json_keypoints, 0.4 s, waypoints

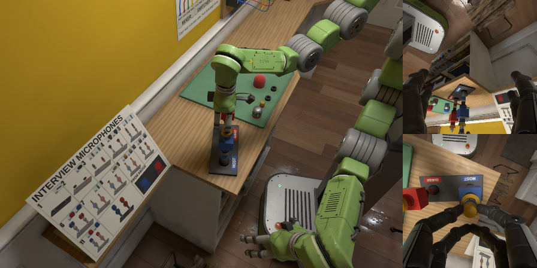R 491 170 233, 0 0 -100, -8 100 0, 16, tips 18 -15 146, 18 17 146, -18 5 145, -18 -5 145. L 305 503 179, 26 -43 -87, 85 52 0, 126, tips 18 74 147, 18 -74 147, -18 -74 147, -18 74 147. Base. Camera 435 830 946, 12 -64 -76, -98 -20 0
{"right": {"points": [491.2, 170.2, 353.1, 492.4, 152.2, 233.1, 489.3, 188.1, 233.1], "thumb": [18.3, -15.0, 145.9], "index": [18.4, 17.1, 145.6], "middle": [-18.4, 4.8, 145.2], "ring": [-18.4, -5.1, 145.3]}, "left": {"points": [273.0, 553.8, 283.1, 366.9, 541.0, 179.4, 242.5, 464.4, 179.1], "thumb": [18.4, 74.0, 146.6], "index": [18.4, -74.1, 146.5], "middle": [-18.4, -74.1, 146.5], "ring": [-18.4, 74.1, 146.5]}, "base": [0.0, 0.0, 0.000]}

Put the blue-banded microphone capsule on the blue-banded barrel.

{"right": {"points": [490.0, 170.0, 349.6, 490.7, 159.4, 229.6, 488.9, 180.7, 229.6], "thumb": [18.3, 4.5, 136.9], "index": [18.4, -9.9, 132.6], "middle": [-18.4, -20.8, 129.5], "ring": [-18.4, 20.6, 129.1]}, "left": {"points": [273.0, 553.7, 283.2, 366.9, 541.0, 179.5, 242.5, 464.4, 179.2]}, "base": [0.1, 0.1, 0.000]}
